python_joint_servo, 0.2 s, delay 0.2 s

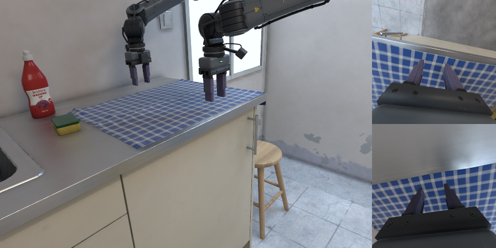R joints 30 13 -33 51 -56 -58 -48, 504 -178 965, 0 1 -100, -82 -57 -1, 50. L joints -15 14 -22 99 -35 -78 4, 274 145 965, 0 1 -100, 81 58 0, 50. Torso joints 755. Base. Camera 494 926 1203, -14 -91 -38, -98 18 -7
right.servo_j([0.530, 0.225, -0.580, 0.883, -0.986, -1.008, -0.835])
right.gripper.move(0.050)
left.servo_j([-0.259, 0.241, -0.381, 1.727, -0.604, -1.367, 0.075])
left.gripper.move(0.050)
torso.move(0.755)
base.move(0.000, 0.000, 0.000)

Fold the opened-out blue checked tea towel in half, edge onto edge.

right.servo_j([0.535, 0.233, -0.581, 0.872, -0.986, -1.002, -0.844])
left.servo_j([-0.243, 0.239, -0.406, 1.713, -0.593, -1.362, 0.078])
